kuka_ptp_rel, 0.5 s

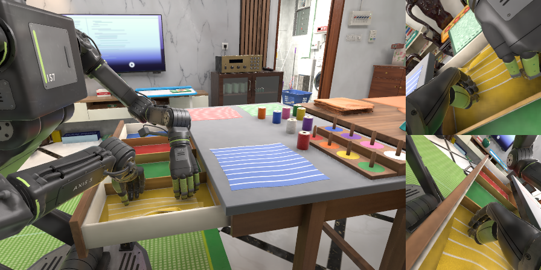R joints 29 49 -70 122 69 -51 -41, 242 -70 653, -1 7 -100, -15 99 7, 4, tips 15 38 123, 21 57 125, 4 57 125, -13 58 122, -27 60 109. L joints 37 16 -61 93 52 -66 -23, 391 -52 653, -1 6 -100, -15 99 6, 4, tips 15 -37 125, 21 -55 125, 4 -57 125, -12 -58 122, -28 -60 109. Torso joints 311. Base. Camera 444 -639 1041, 3 94 -33, 100 -4 -2

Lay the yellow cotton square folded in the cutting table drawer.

R: PTP_REL {A1 0.03, A2 1.63, A3 0.33, A4 -0.23, A5 2.06, A6 0.61, A7 -2.15}
R: GRIP(7.9)
R: SET_thumb({thumb_x 0.7, thumb_y -2.1, thumb_z 0.4})
L: PTP_REL {A1 0.58, A2 -1.99, A3 -0.40, A4 -1.90, A5 -0.57, A6 0.11, A7 0.27}
L: GRIP(6.3)
L: SET_index({index_x -0.3, index_y -1.9, index_z -0.3})
